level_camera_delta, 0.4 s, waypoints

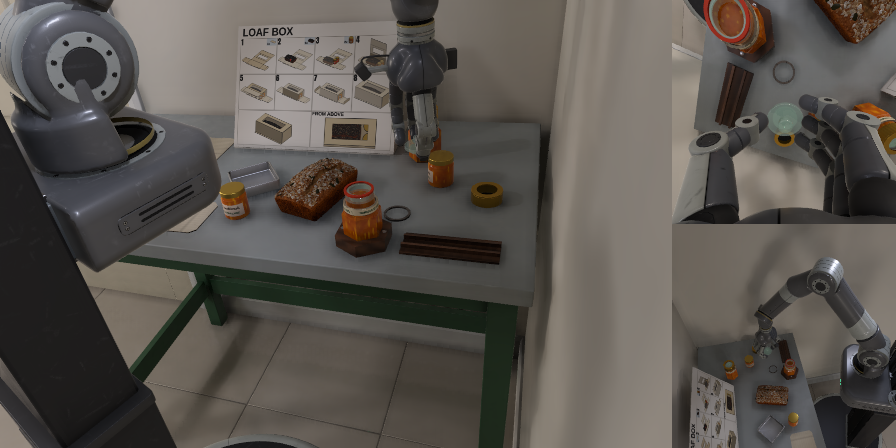R 102 415 861, 1 100 1, -6 -1 100, 45, tips 0 -34 176, 30 27 177, 0 35 178, -30 27 177. Base. Camera 568, -6 56 83, 99 11 0

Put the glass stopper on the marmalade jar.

R412484439499510501486t500505499i500500500m500492499r500500500
